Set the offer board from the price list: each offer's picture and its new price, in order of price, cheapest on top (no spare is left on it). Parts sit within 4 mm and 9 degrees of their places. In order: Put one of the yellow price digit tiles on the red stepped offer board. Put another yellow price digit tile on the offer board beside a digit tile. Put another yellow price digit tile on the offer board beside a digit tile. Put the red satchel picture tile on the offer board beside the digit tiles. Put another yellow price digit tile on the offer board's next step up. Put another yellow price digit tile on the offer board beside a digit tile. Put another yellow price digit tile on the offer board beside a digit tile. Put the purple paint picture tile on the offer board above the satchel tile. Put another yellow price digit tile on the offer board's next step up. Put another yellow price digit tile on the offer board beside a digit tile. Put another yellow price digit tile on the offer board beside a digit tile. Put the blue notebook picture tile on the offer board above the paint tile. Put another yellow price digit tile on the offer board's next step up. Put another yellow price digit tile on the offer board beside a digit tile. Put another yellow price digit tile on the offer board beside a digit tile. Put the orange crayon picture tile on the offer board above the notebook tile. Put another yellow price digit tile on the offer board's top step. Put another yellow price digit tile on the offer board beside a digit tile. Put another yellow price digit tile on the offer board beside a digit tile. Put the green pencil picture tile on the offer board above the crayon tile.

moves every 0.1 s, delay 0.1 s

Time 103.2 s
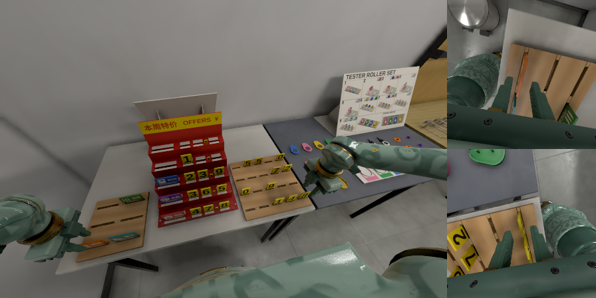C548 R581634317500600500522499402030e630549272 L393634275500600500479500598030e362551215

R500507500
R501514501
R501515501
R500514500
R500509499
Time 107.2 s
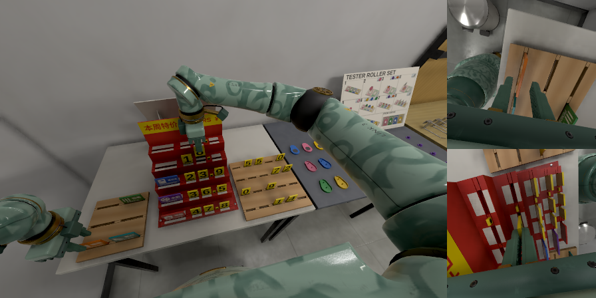C548 R478598337501600499521499402004e549548320 L393635275500600500479500598030e362552215

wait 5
R501500500
hold
hold
hold
R500504499501499500500
R500509499
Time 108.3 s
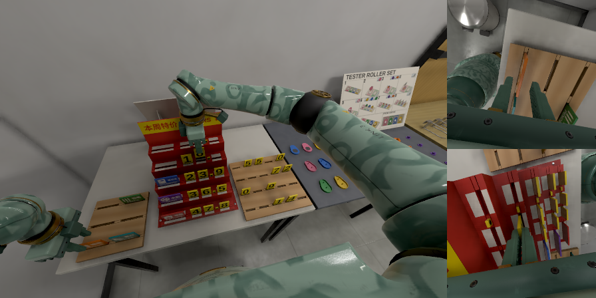C548 R478599337500600500521500402004e548550320 L393635275500600500479500598030e362552215

R500511499
R500510500
R500509500
R501507499
R501503499
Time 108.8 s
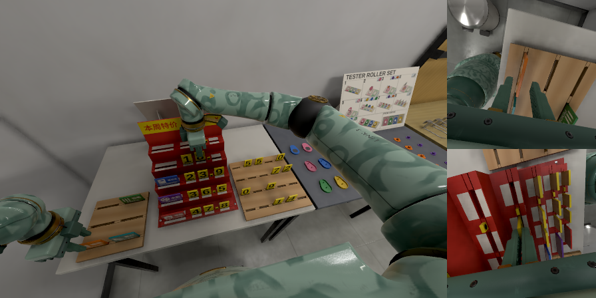C548 R478605337501600500522500402004e548553319 L393635275500600500479500598030e362552215

hold
R500501500500500500500
hold
R500501500500500500514
R500501500500500500509
hold
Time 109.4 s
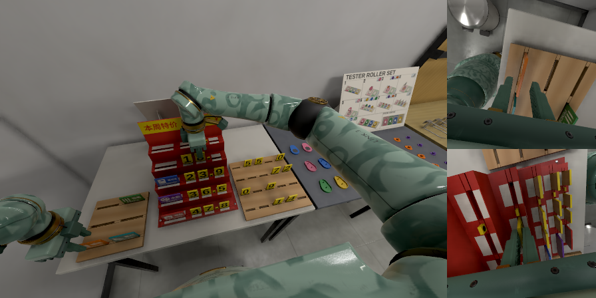C548 R478605337500600500522500402018e549553320 L393635275500600500479500598030e362552216

hold
R501498499
R501493499
R501487500
R503480499
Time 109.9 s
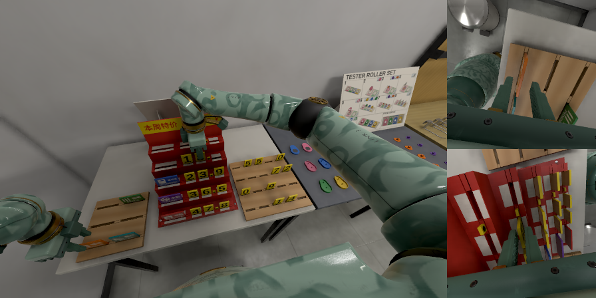C548 R478604337500600500522500402013e549552320 L393635275500600500479500598030e362552215

R507476497
R519477493
R531484489
R541497486
R546511484
